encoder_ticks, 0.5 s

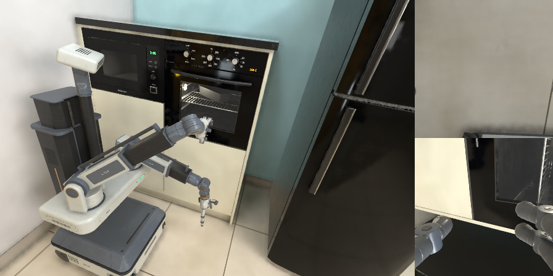R joints -13 127 191 58 -97 -52, 537 150 974, 3 87 -49, 0 49 87, 59, tips 0 -39 146, 12 38 147, -12 38 147. L joints 0 77 96 0 -68 90, 591 170 370, 16 0 -99, 0 -100 0, 126, tips 0 75 145, 12 -74 147, -12 -74 147. Torso joints 220. Camera 768 -725 1422, -22 85 -47, 95 30 11
1904,3489,191,2710,949,1453,59,0,-39,146,12,38,147,-12,38,147,2047,2921,96,2047,1277,3073,126,0,75,145,12,-74,147,-12,-74,147,220

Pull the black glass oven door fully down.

1824,3522,193,2799,1109,1516,60,0,-39,146,12,38,147,-12,38,147,2048,2813,91,2048,1412,3072,126,0,75,145,12,-74,147,-12,-74,147,220
